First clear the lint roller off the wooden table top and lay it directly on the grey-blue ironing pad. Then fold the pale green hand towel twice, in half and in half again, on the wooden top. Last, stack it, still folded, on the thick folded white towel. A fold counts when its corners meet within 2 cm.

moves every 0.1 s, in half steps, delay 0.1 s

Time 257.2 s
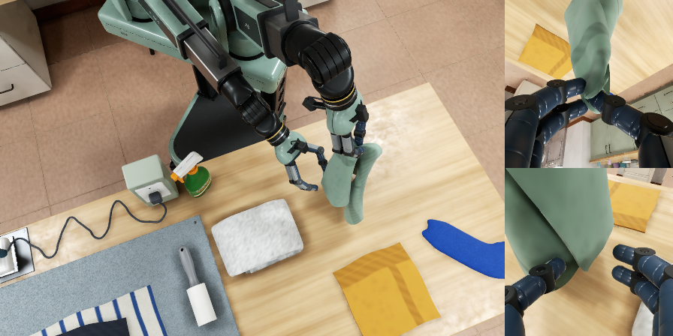C570 R539736331566555449439500421045t500468646i512531646m488531646e483701382 L551676328538590479551498586001t500509644i512490646m488492645e520636360

hold
hold
R500496489t500502500i500499500m500499500
R502494478t500506498i500496499m500496499
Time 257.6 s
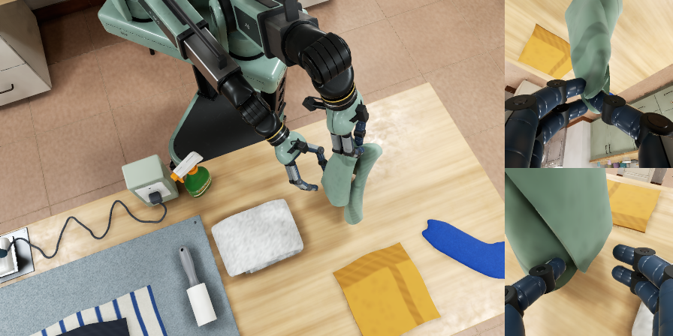C570 R539736331566555449439500421045t500468646i512531646m488531646e483701382 L551676328538590479551498586001t500509644i512490646m488492645e520636360

R503494469t500505500i500495500m500495500
R504494466t500504500
R504494466t500501500i500499500m500499500
R506494465t500507498i500495499m500495499
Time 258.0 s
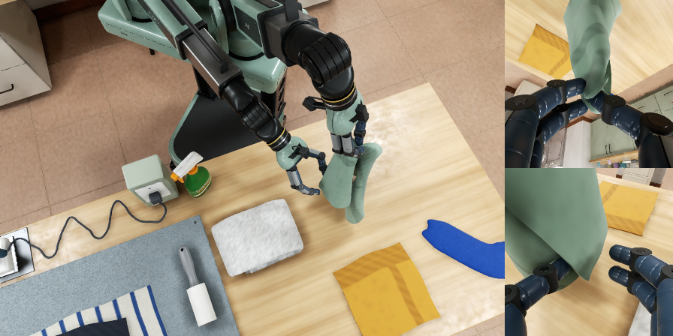C570 R540735326566555449439500421036t500473645i512527646m488527646e484700378 L551676328538590479551498586001t500509644i512490646m488492645e520636360

R505494468t500503500i500498500m500498500
R505496470t500506499i500495499m500495499
R503496480t500497501i500501501m500501501
hold
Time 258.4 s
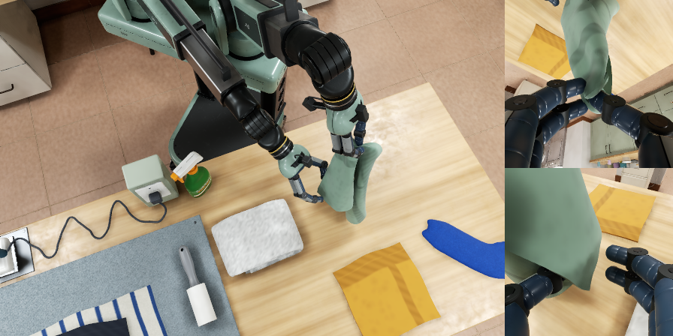C570 R541735321566555449439500421029t500478645i512524646m488524646e486700372 L551676328538590479551498586001t500509644i512490646m488492645e520636360

Ri500502501
hold
hold
hold
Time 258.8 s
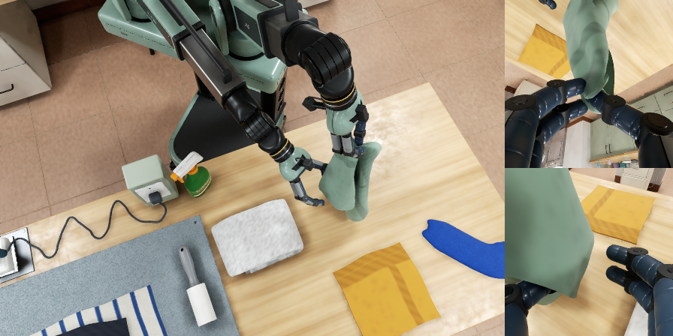C570 R541734319566555449439500421033t500475645i512525647m488525647e486700371 L551676328538590479551498586001t500509644i512490646m488492645e520636360

hold
hold
hold
hold
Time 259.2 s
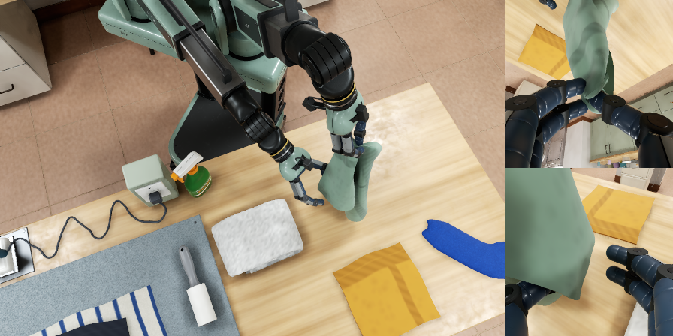C570 R541734319566555449439500421033t500475645i512525647m488525647e486700371 L551676328538590479551498586001t500509644i512490646m488492645e520636360

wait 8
R499498503t500503500i500497500m500497500
Rt500503499i500497499m500496499
R500496504t500504500i500495500m500495500
R500496504t500504500i500495500m500495500
R500496504t500503501
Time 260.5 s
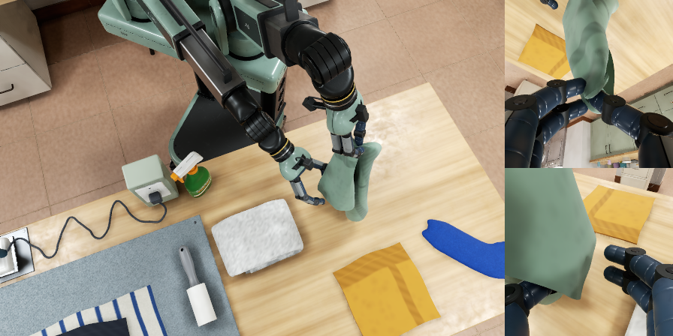C570 R542735320566555449439500421027t500477645i512522646m488522646e486700371 L551676328538590479551498586001t500509644i512490646m488492645e520636360

R500498504t500503501i500495500m500495500
R500496506t500504500i500495500m500495500
Rt500505500i500495500m500495500
R500496506t500505500i500495500m500495500
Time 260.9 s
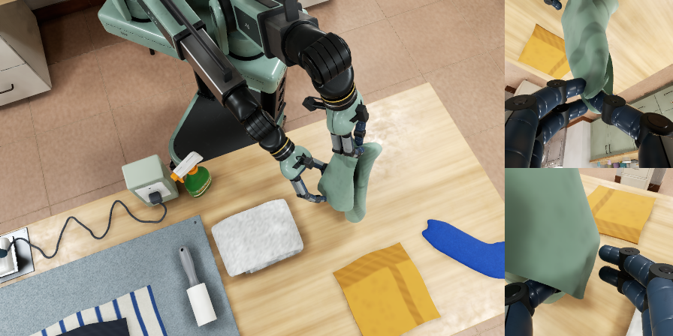C570 R542734320566555449439500421018t500481646i512517646m488516647e486700372 L551676328538590479551498586001t500509644i512490646m488492645e520636360

Rt500505500i500495500m500495500
Rt500505500i500495500m500496500
Rt500504499i500497499m500497499
Rt500510496i500492497m500492497
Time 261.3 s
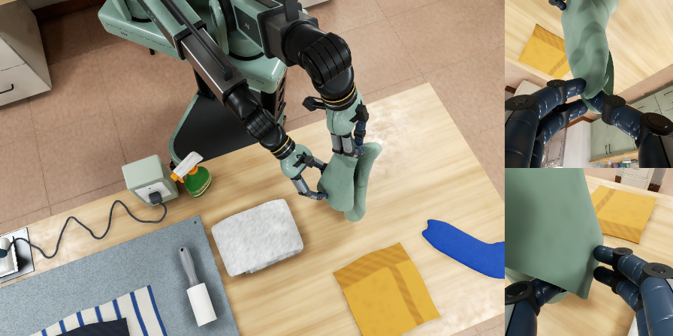C570 R542734321566555449439500421007t500487645i512511647m488511647e486699373 L551676328538590479551498586001t500509644i512490646m488492645e520636360

Rt500517492i500487494m500486494
Rt500517491i500487494m500486494
hold
hold
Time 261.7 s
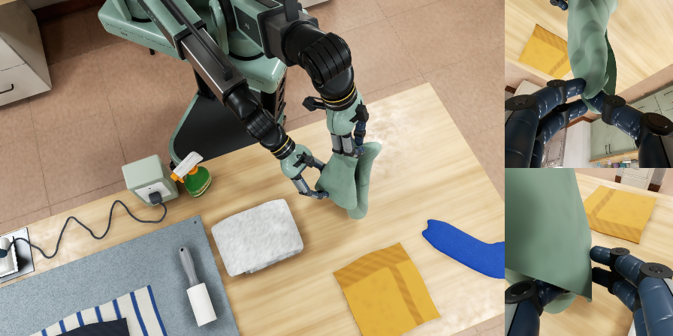C570 R542734321566555449439500421000t500491644i512509646m488507645e486699373 L551676328538590479551498586001t500509644i512490646m488492645e520636360

Rt500516492
hold
hold
hold
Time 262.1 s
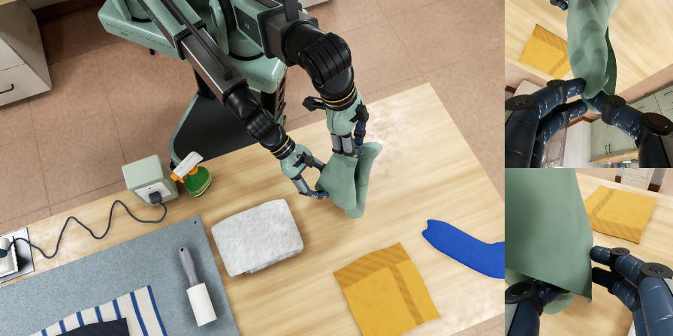C570 R542734321566555449439500421000t500491644i512509646m488507645e486699373 L551676328538590479551498586001t500509644i512490646m488492645e520636360

hold
hold
hold
hold
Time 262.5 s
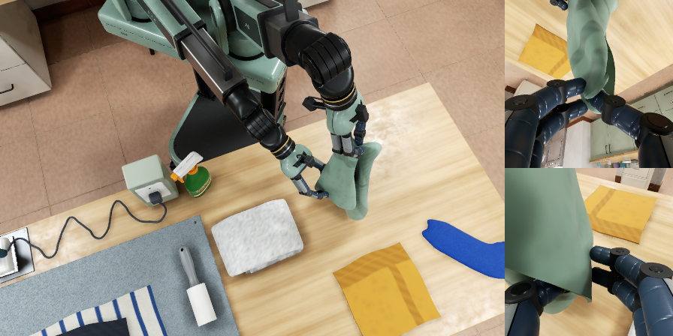C570 R542734321566555449439500421000t500491644i512509646m488507645e486699373 L551676328538590479551498586001t500509644i512490646m488492645e520636360

hold
hold
hold
hold
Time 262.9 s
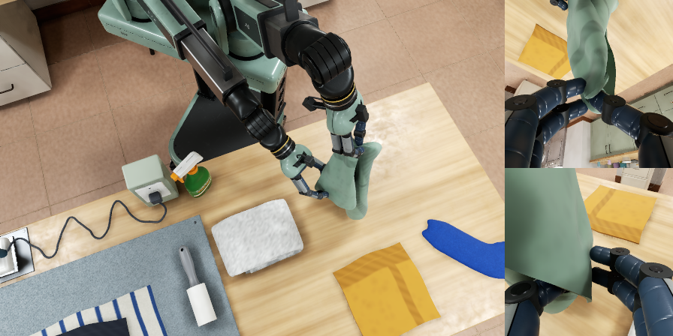C570 R542734321566555449439500421000t500491644i512509646m488507645e486699373 L551676328538590479551498586001t500509644i512490646m488492645e520636360

hold
hold
hold
hold
hold
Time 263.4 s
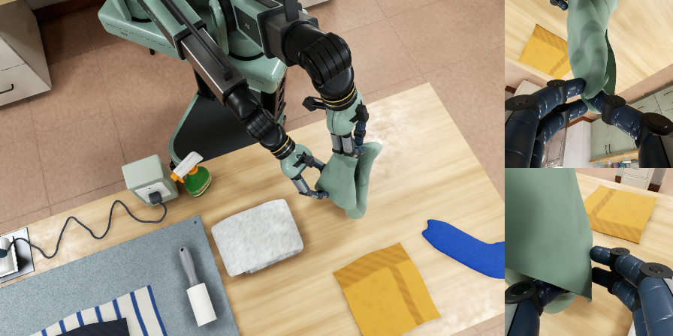C570 R542734321566555449439500421000t500491644i512509646m488507645e486699373 L551676328538590479551498586001t500509644i512490646m488492645e520636360

hold
hold
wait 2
R496496501498498501500
R491490504498496505500 L500494506500502500500
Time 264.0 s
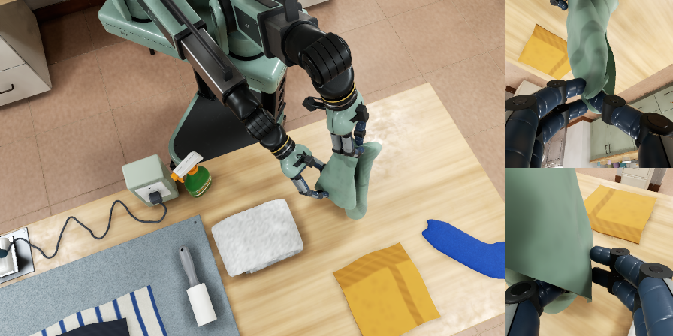C570 R542734321566555449439500421000t500491644i512509646m488507645e486699373 L551676328538590479551498586001t500509644i512490646m488492645e520636360

R483480507497492510500 L505492513498504501500
R474468510495488515500 L513488523498508501500
R467460515494484522500 L519486531498512501500
R462452517493482526500 L523482536499516503500
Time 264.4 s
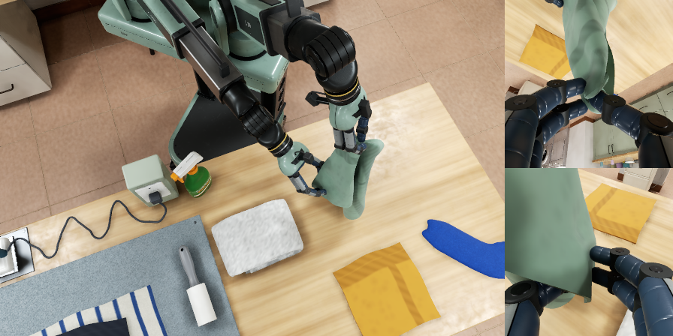C570 R539731323565558451443495418000t500491644i512509646m488507645e485696373 L552675331537590477554499584001t500509644i512490646m488492645e521636362

R458450519492480529500 L524482540499516503500
R459444521492478529500 L525482542498516501500
R461442522492478529500 L526482544498516501500
R465438525492478529500 L527484545498518501500
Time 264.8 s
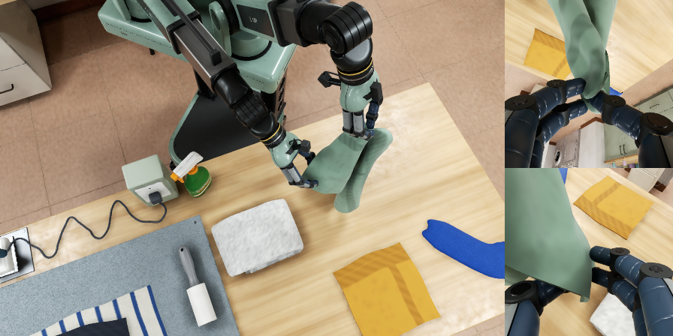C570 R533723326561566456455482412000t500491644i512509646m488507645e482686374 L557673337534590473562501579001t500509644i512490646m488492645e526634370

R466436528492478529500 L527486547498518501500
R469430530492478529500 L528486549498516501500
R471428531492480529500 L527486552498516501500
R472426533492480529500 L527488552500516500500
